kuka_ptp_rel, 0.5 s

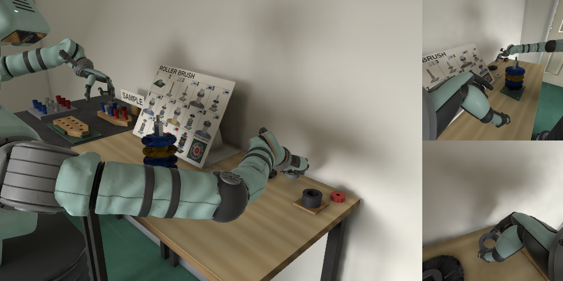R joints 75 48 -55 64 50 -56 122, 781 -258 41, 48 43 -77, 67 -75 0, 24, tips 12 12 105, 12 61 105, 6 36 54. L joints 39 93 -9 111 156 -74 28, 444 250 222, -35 -54 -77, -83 55 0, 41, tips 12 -2 104, 12 -76 106, 5 -37 62. Torso joints 156. Base. Camera -30 -766 537, 63 67 -39, 73 -68 0

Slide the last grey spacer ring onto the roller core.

R: PTP_REL {A1 -0.65, A2 10.18, A3 2.14, A4 23.39, A5 11.08, A6 -5.01, A7 -4.97}
R: GRIP(9.1)
R: SET_thumb({thumb_x 1.0, thumb_y -0.8, thumb_z -0.2})
R: SET_middle({middle_x 0.0, middle_y 1.0, middle_z -0.8})
L: PTP_REL {A1 -0.40, A2 0.14, A3 0.28, A4 0.03, A5 0.15, A6 0.04, A7 -0.19}
